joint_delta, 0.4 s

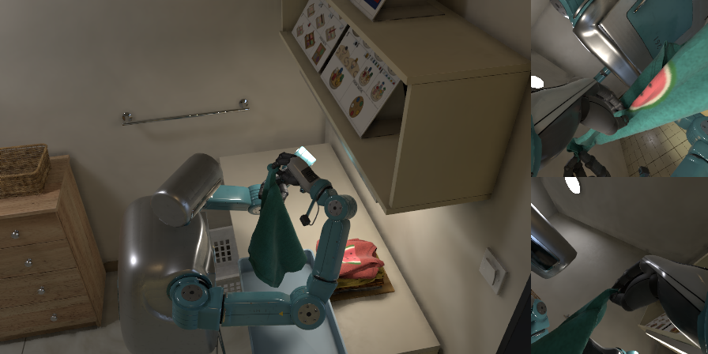R joints 90 13 -27 85 143 -67 -33, 369 -3 580, -46 79 -41, -21 35 91, 0, tips 15 41 123, 20 56 125, 4 54 124. L joints 71 11 -21 96 138 -91 -123, 363 6 448, -14 -99 0, 99 -14 0, 3, tips 16 -41 122, 21 -58 124, 4 -61 124. Torso joints 261. Base. Camera 136 -1081 1378, 14 79 -60, 98 -20 -3

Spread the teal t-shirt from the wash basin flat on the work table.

Rt502512495i500489496m500498499 L500499500501499501500497t500492497i500509497m500502499
